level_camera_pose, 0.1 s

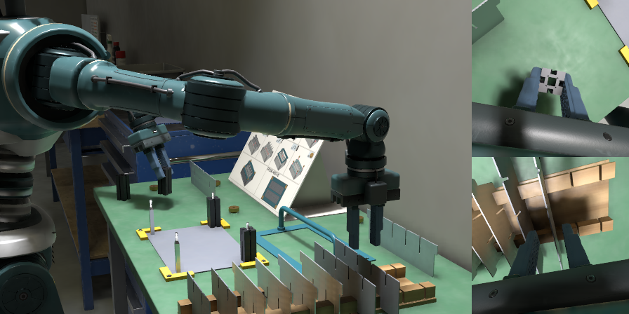R 217 417 1111, 0 100 0, 94 0 33, 32. L -196 430 1673, 38 90 -22, -51 0 -86, 26. Base. Camera 529, -1 23 97, 100 3 0
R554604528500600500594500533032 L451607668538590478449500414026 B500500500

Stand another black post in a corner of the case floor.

L453606655535590475442500419001
